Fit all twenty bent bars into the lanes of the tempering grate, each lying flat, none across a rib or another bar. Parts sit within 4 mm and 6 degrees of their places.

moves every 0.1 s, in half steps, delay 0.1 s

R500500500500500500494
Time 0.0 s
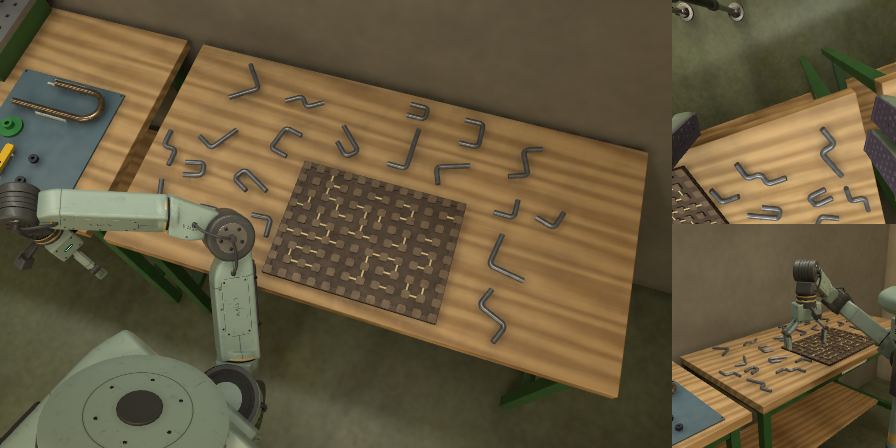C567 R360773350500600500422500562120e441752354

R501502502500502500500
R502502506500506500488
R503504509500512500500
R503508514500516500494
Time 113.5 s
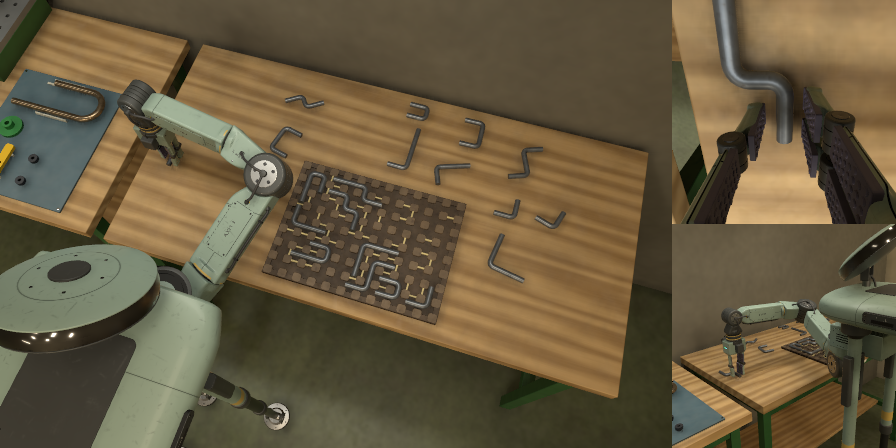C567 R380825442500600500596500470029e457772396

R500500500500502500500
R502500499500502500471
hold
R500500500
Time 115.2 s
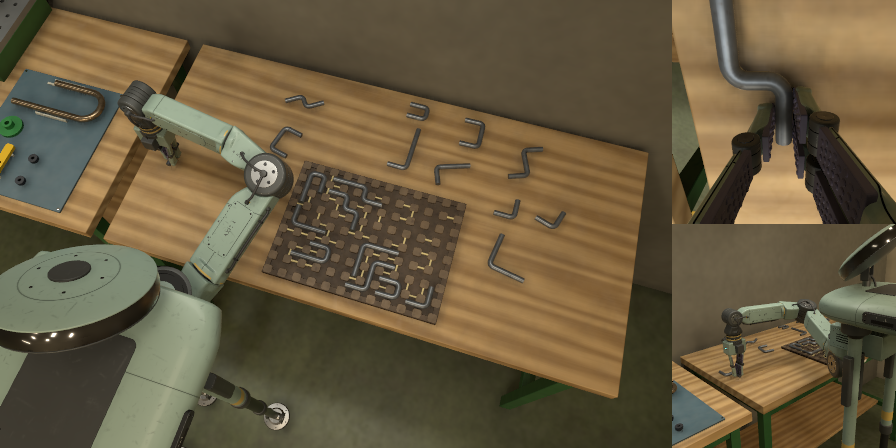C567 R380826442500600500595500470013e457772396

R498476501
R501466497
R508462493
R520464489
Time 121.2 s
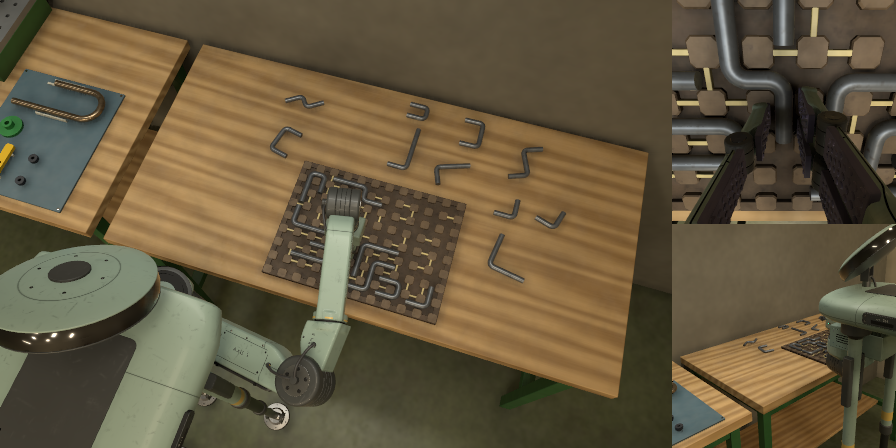C567 R498824374500600500595500470021e479777287

R502476499
R502468499
R499468509500504500500
R496472520500506500505
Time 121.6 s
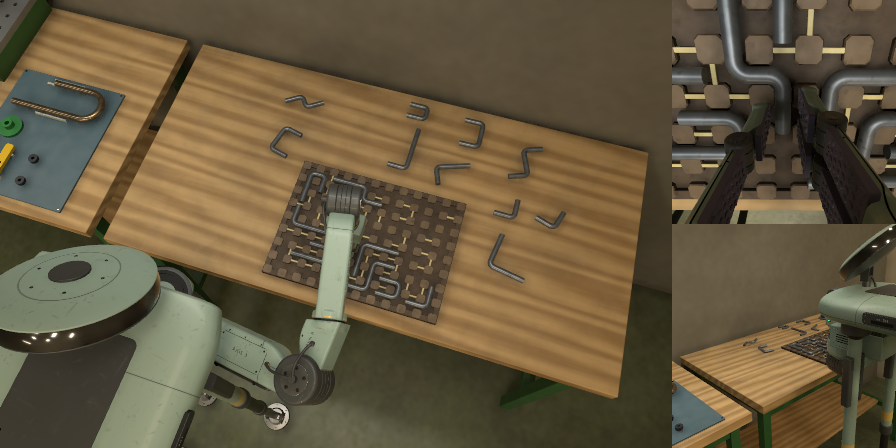C567 R498818374500600500595500469021e479774289

R493480536500508500500
R489486550500512500500
R487490568500518500500
R485496581500522500500
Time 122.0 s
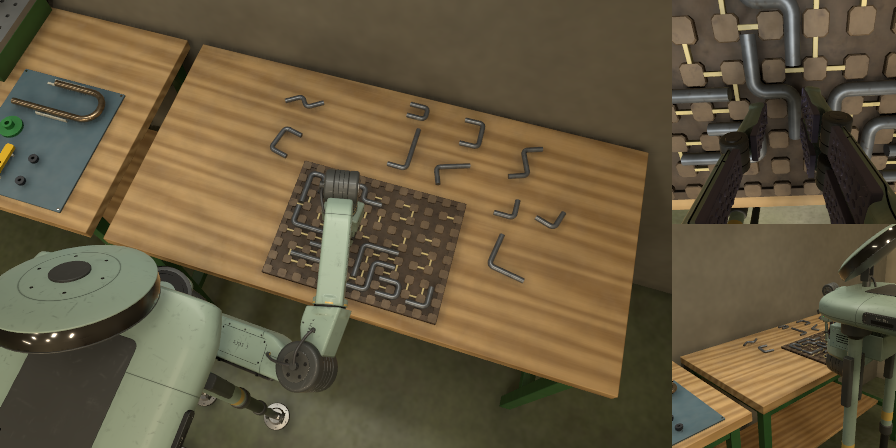C567 R497814382500600500593500463026e481771295

R483498592500524500500
R481500595502524499500
R481498595502524499500
R481500595502524499505
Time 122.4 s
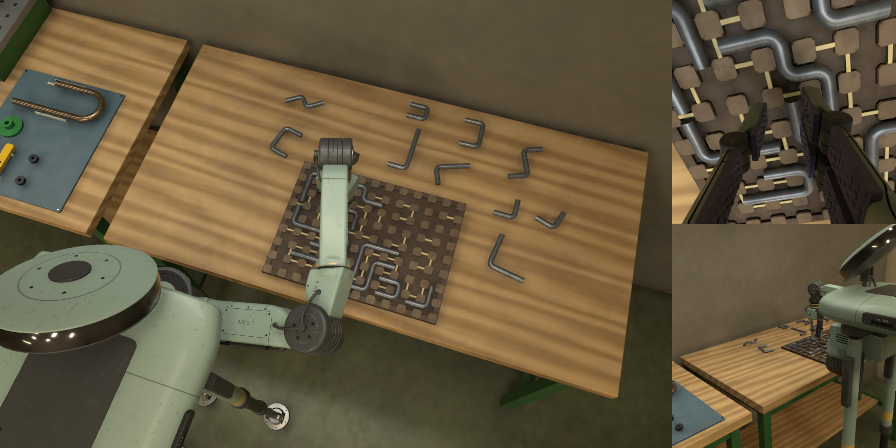C567 R493813403499600500584500446026e485765317

R482500597501524497500e510502592
R481498599502526499500e510518598
R482500597502526499500
R485502598500524500500
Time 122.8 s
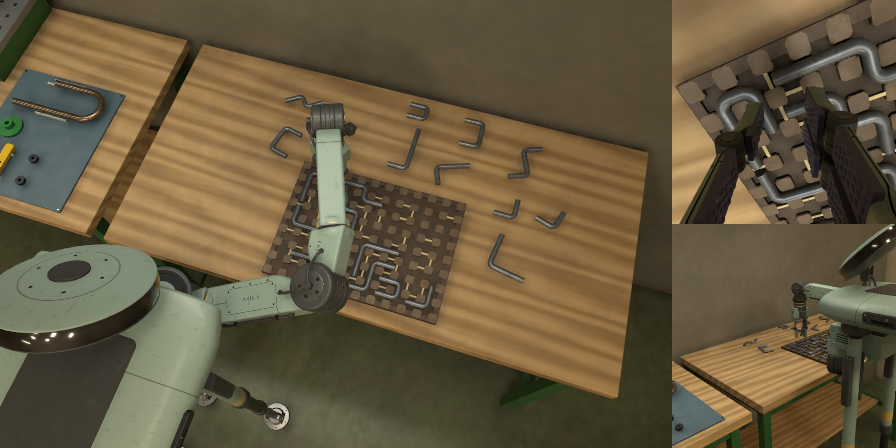C567 R489813422500600500574500433031e486766333

R484502596502524499500
R481502595501524497500
R481500595501524497503
R480498597502524499503
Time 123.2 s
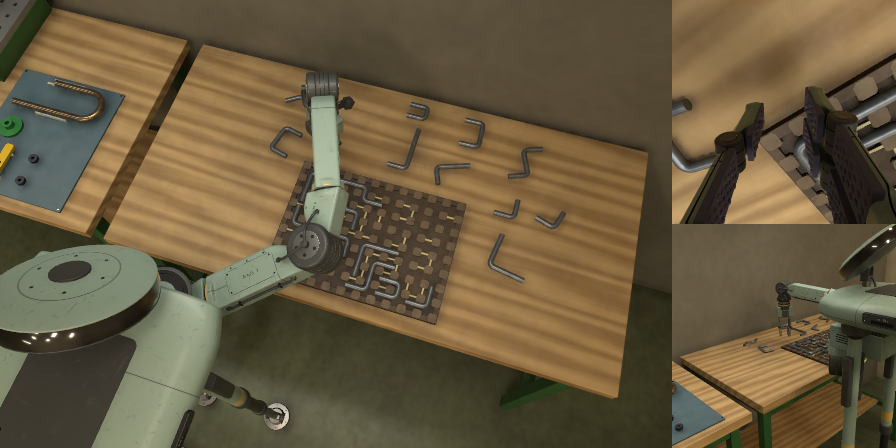C567 R485814445499600499559500419031e481767359

R480500597502524499496
R479502594501524497500
R480504591501524497500
R483508588502522499505
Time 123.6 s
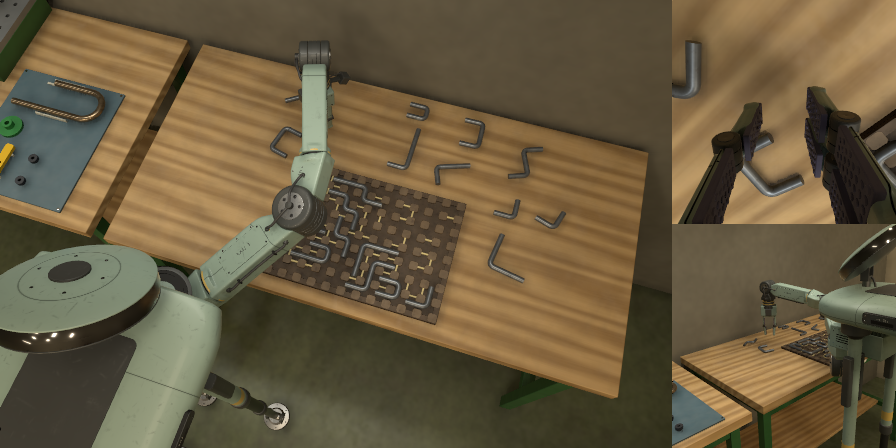C567 R481813464499600499545500411034e473768376

R487512574502518499500
R488516559501516497515
R494520540501510497500
R498522526502506499500
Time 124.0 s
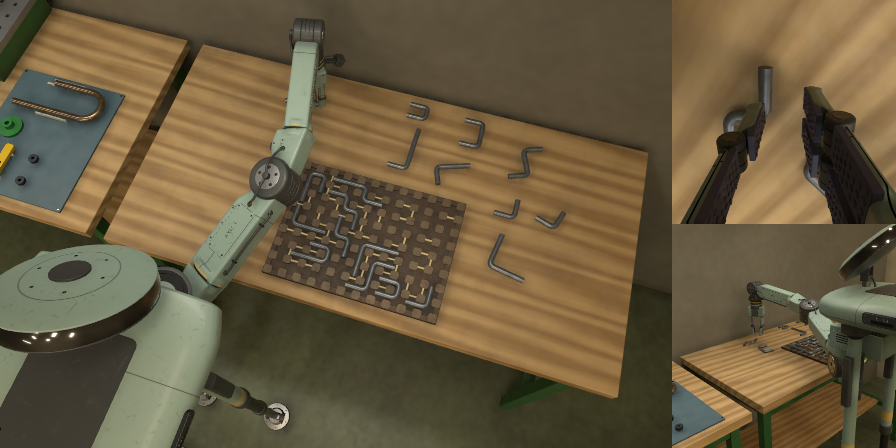C567 R477816481499600499530499405036e457774396

R502514512502504499490
hold
R502500499
hold
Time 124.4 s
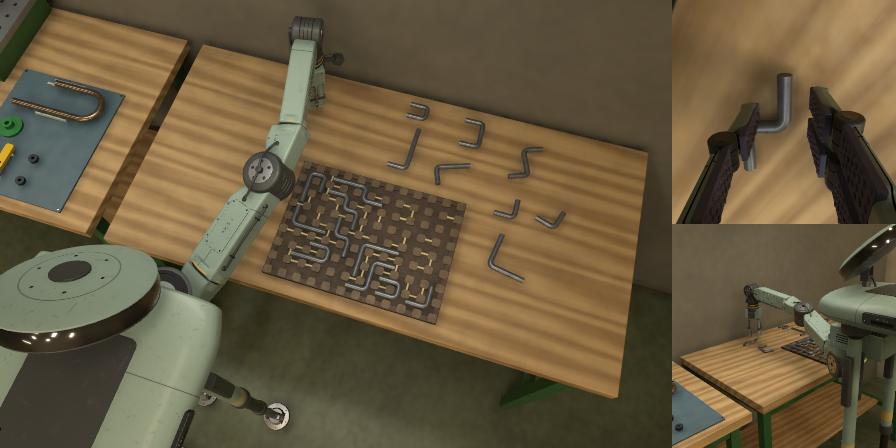C567 R477819484499600500528500404034e456775398

hold
hold
R502506499
R502514499
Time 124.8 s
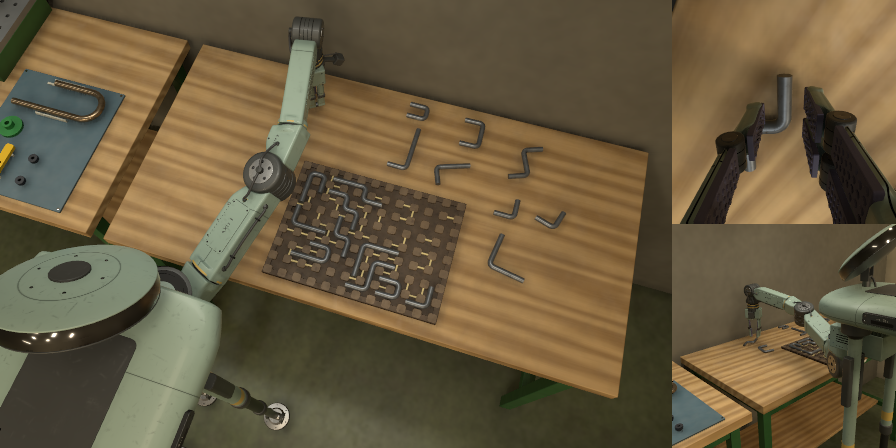C567 R477819484500600500528500404030e457776397

R502522499
R500524500
R500522500
R500518500
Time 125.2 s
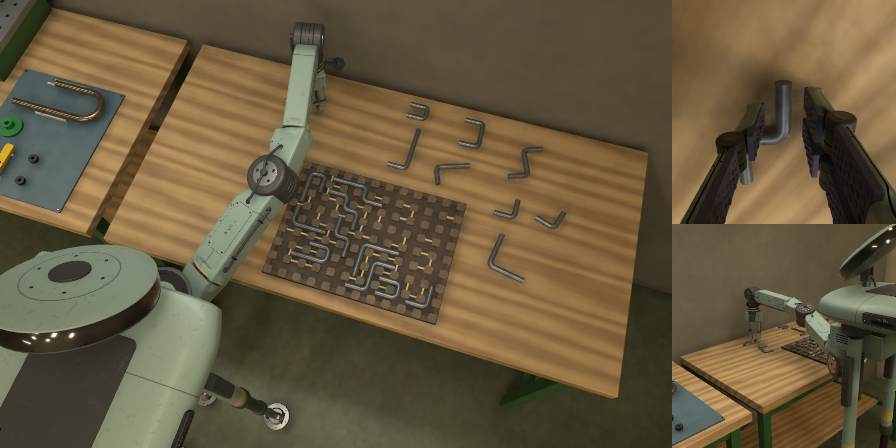C567 R477823483500600500528500404030e459777396

R502514499
R502508499
hold
hold
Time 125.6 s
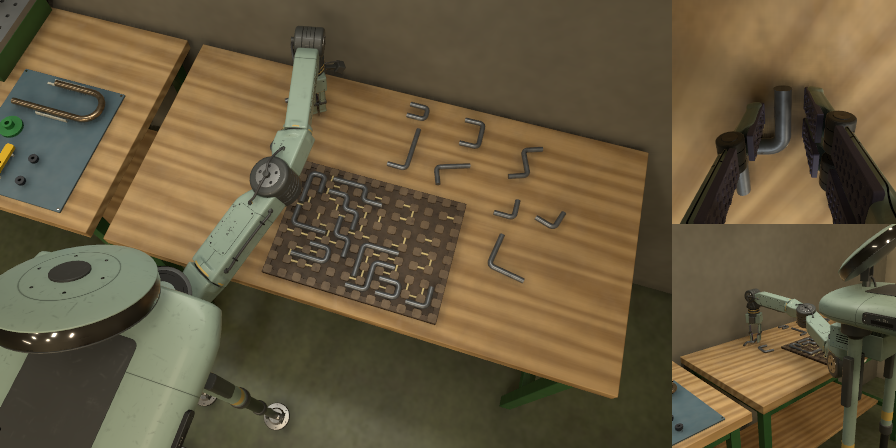C567 R477826483500600500528500404030e460778396

R500500500500500500470
hold
hold
hold
hold
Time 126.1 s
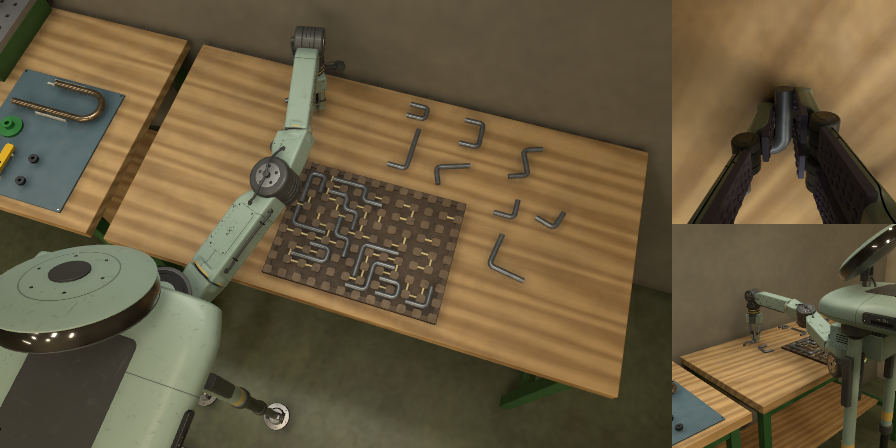C567 R477826483500600500528500404014e460778396

hold
hold
hold
hold
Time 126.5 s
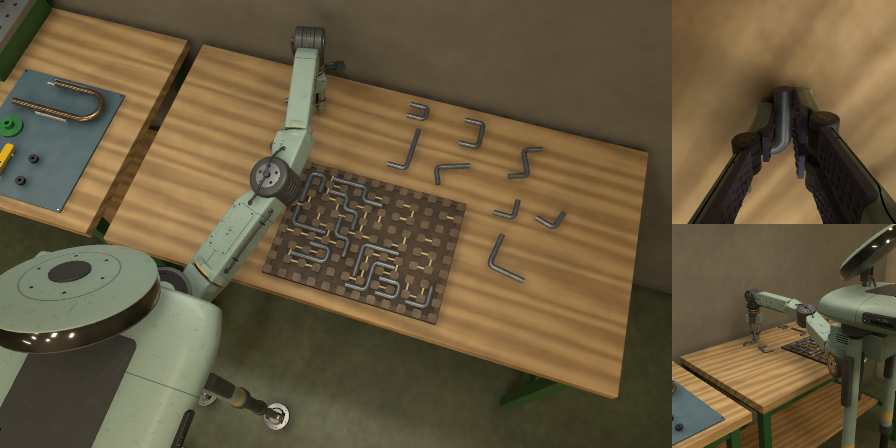C567 R477826483500600500528500404013e460778396

hold
R500496500
R500488500
R499476498
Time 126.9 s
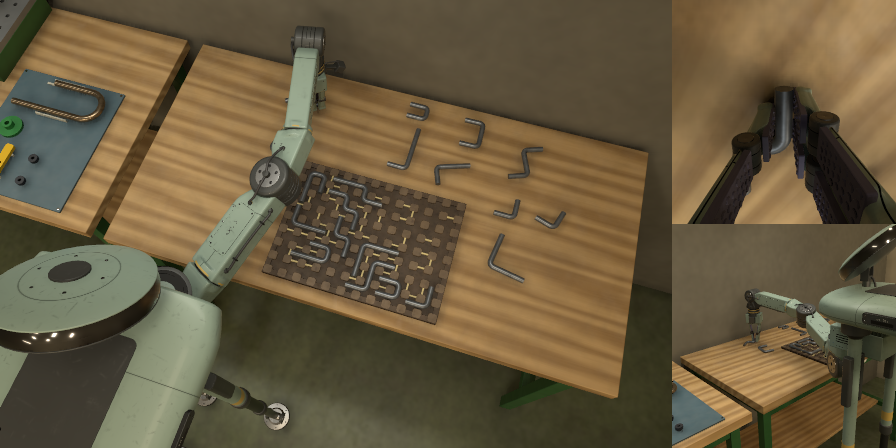C567 R477825483500600500528500404013e460778396

R499466498
R505460490500498500500
R512462479500496500500
R524468465500492500500
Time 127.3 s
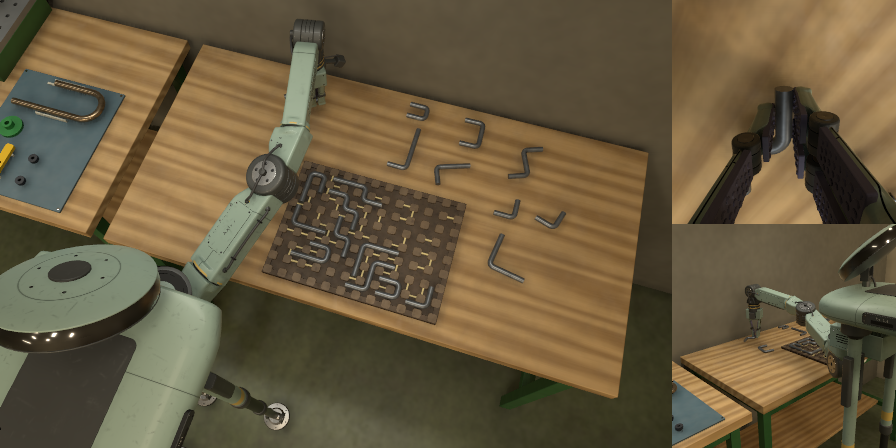C567 R478818482500600500529500404013e458775396

R533476453500488500500
R540484438501486502500
R548490423501484502500
R553494414499480503500
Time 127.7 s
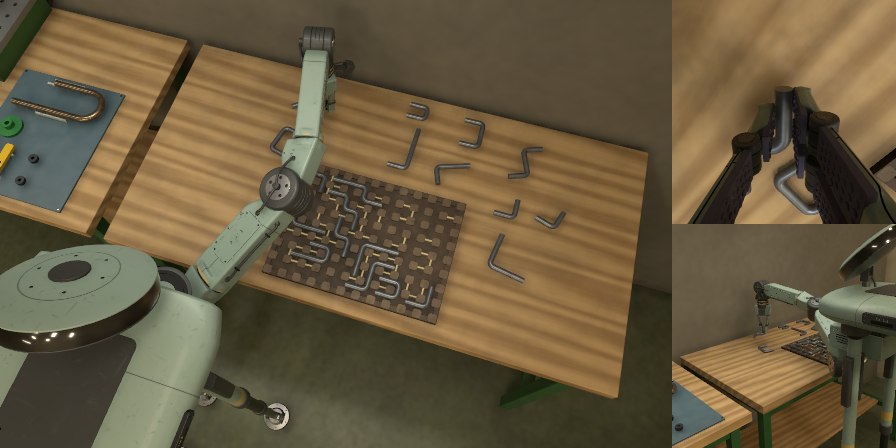C567 R487814468500600501539501408013e471770380

R557496411498478501500
R557498411498480501500
R557498411499480503500
R558500409499480503500
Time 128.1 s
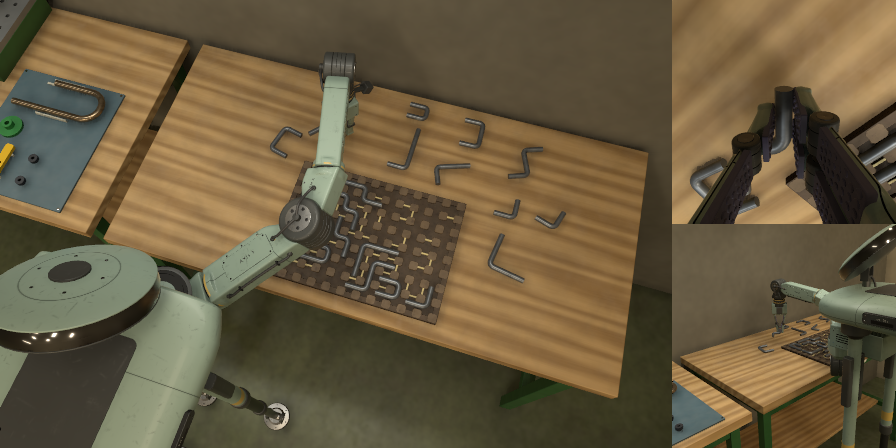C567 R498813451501600500551500414013e479768366

R559500404500478500500
R555500406500478500500
R553500408498480501500
R555498412499480503500
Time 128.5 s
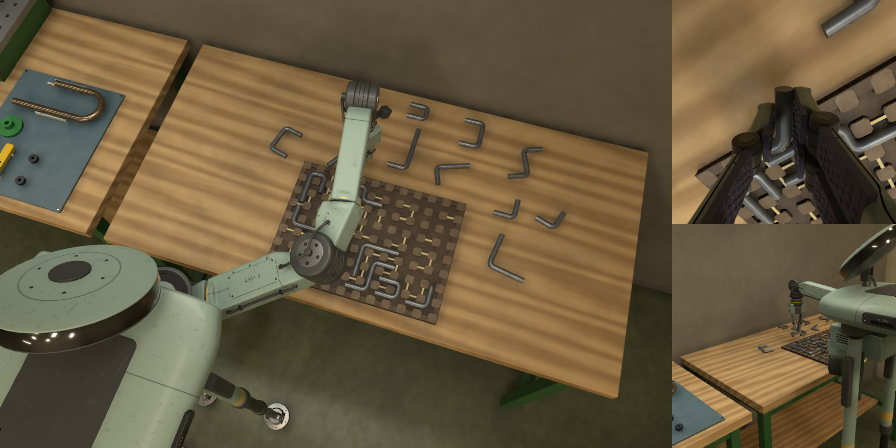C567 R510813431501600501565500424013e485768347

R557496411499480503500
R557498411498480501500
R555500412500480500500
R554498410500480500500
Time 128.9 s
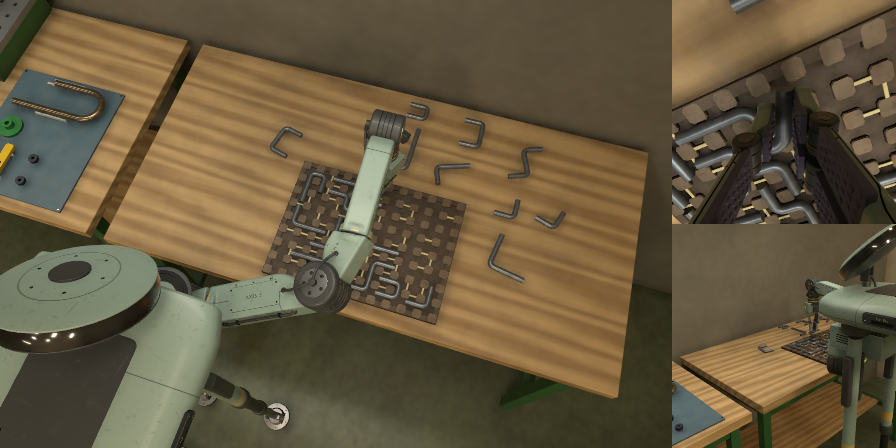C567 R524813409500600501577500436013e488770328

R554498410500480500500
R555500414498480501500
R559502411498478501500
R557500413500478500500
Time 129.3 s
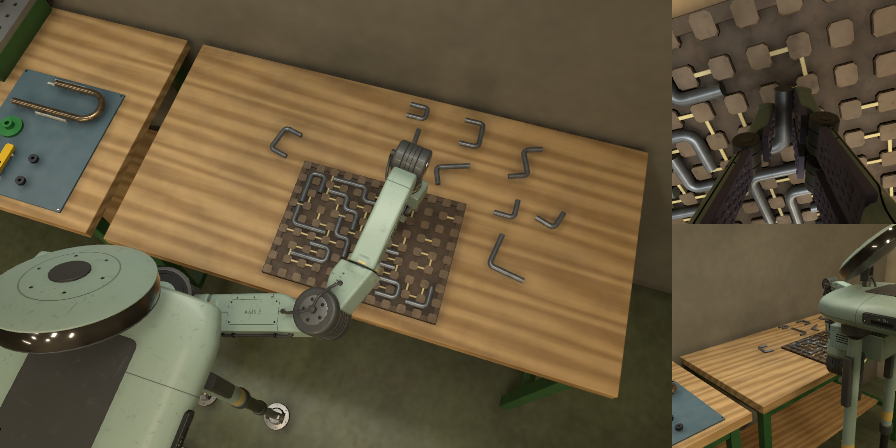C567 R535813392500600500585500447013e488771318

R555500414500480500500
R555502412500480500500
R553506419500482500500
R546508430497486499500
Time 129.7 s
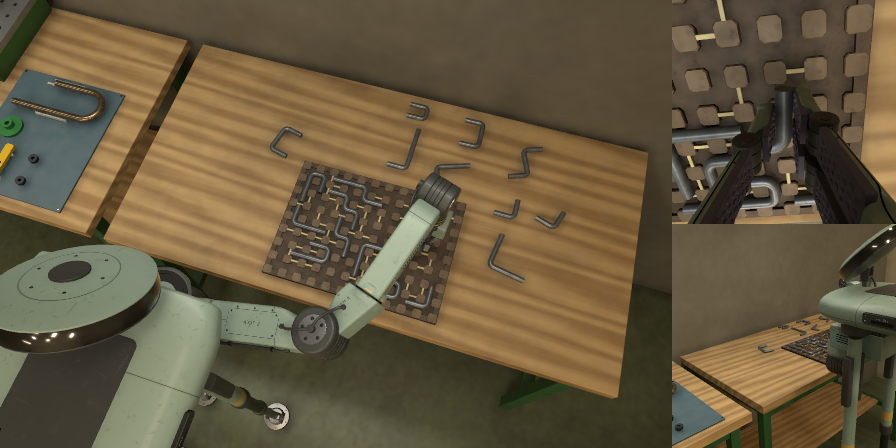C567 R548814371499600501593501463013e487774308

R535512442497488499500
R523514461500490500500
R514516474500494500500
R508512487
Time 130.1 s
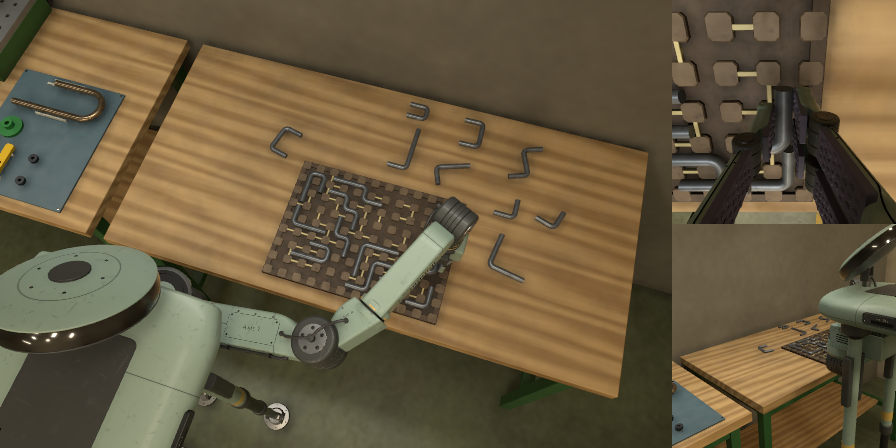C567 R554817362499600501595501469013e486775305

hold
hold
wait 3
R498502501
R498506501
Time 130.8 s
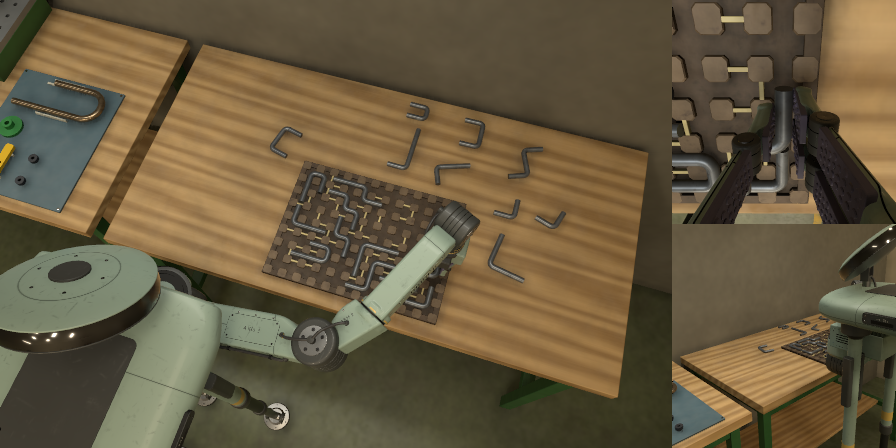C567 R554818361500600500595500469013e486776304

R498510501
R499510503
R499508503500498500500
R498508501
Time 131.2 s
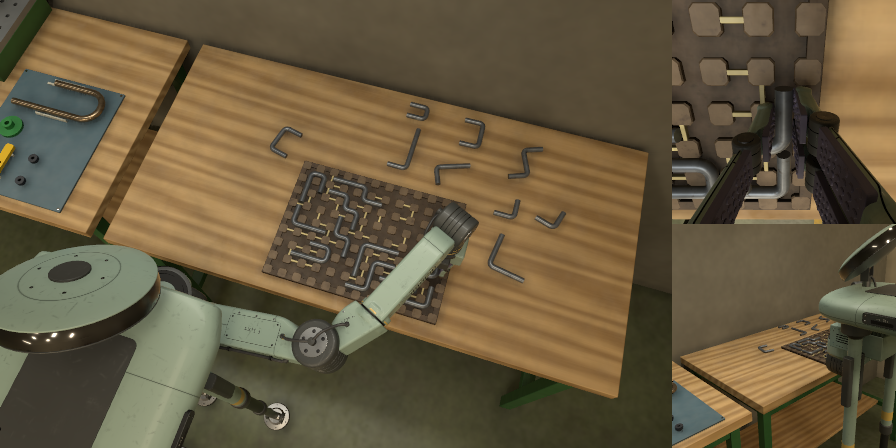C567 R554820361500600500595500470013e486777304

R500508500
R500508500
R500510500
R500510500
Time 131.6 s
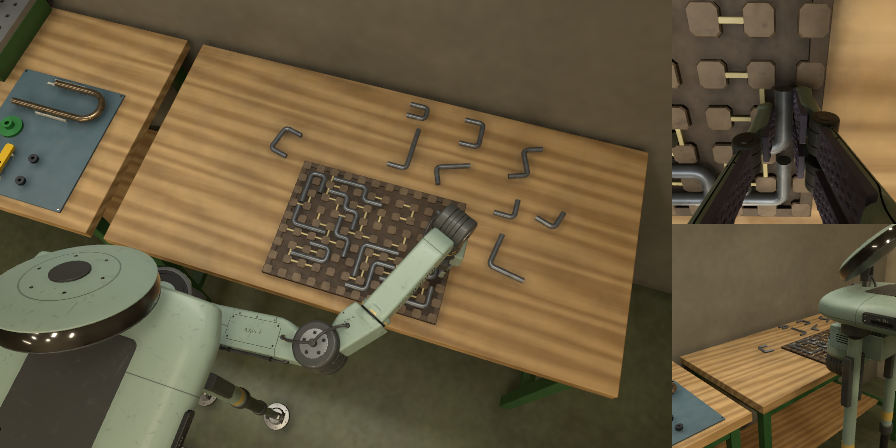C567 R554822361500600500595500470013e487778303

R500506500
R500504500
hold
hold
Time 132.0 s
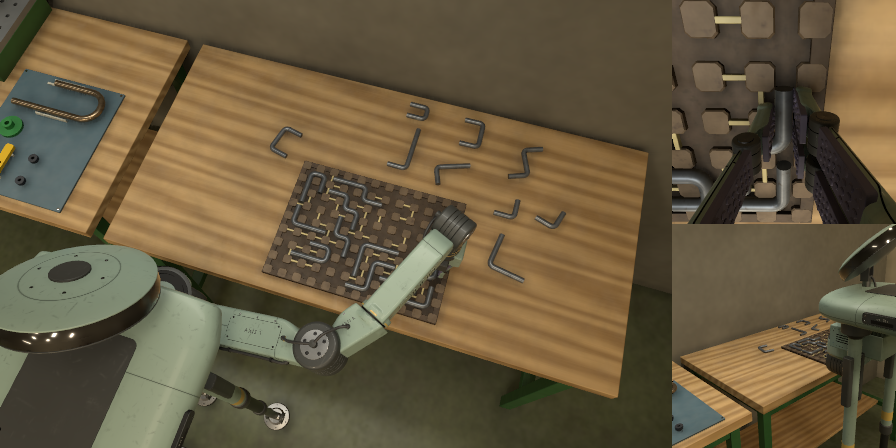C567 R554824361500600500595500470013e487779303

R500500500500500500515
R500500500500500500508
hold
hold
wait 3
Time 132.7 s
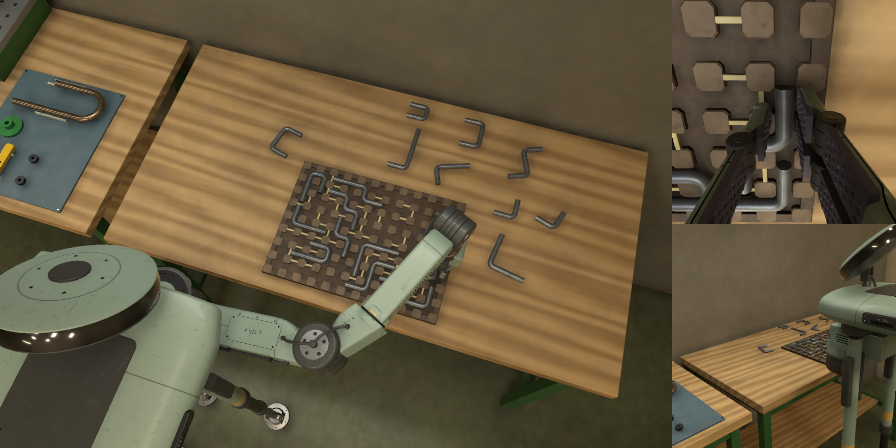C567 R554824361500600500595500470021e487779303

hold
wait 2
R500496500
R500488500
R501476502
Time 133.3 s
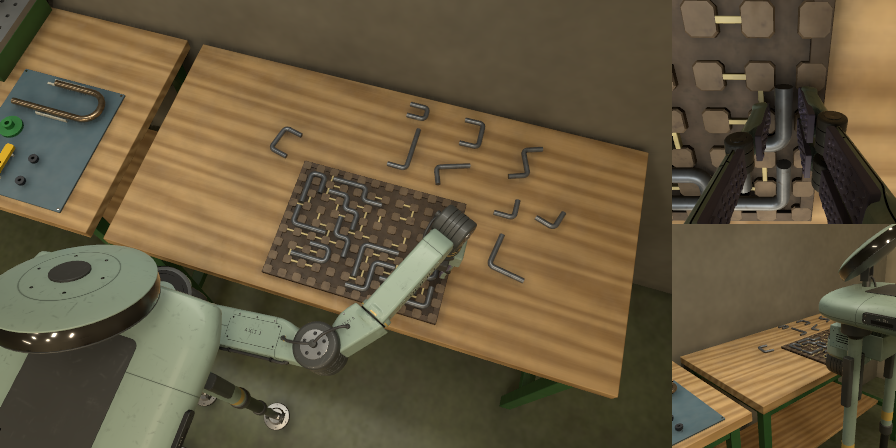C567 R554822361500600500595500470021e487778303

R499468503
R492468507
R482474515500502500505
R474482528
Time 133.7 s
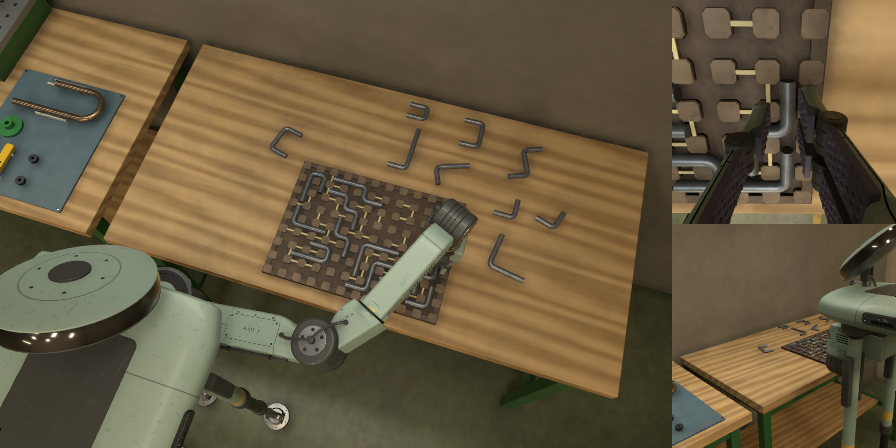C567 R553817362500600500595500470021e486776304

R463484540500502500500
R448488551498504501500
R437492557498506501500
R431498563
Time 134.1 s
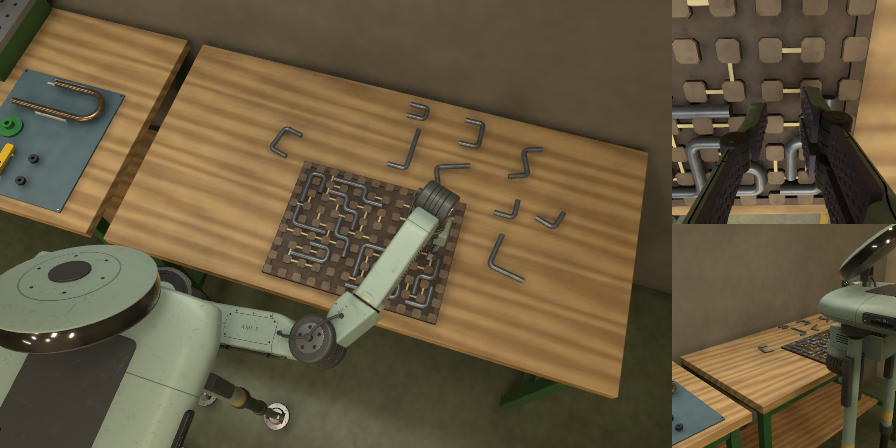C567 R543814372500600500595500468026e486773305

R426500569503504501500
R425498572503506501500
R424498570501506502500
R424500570501504502500
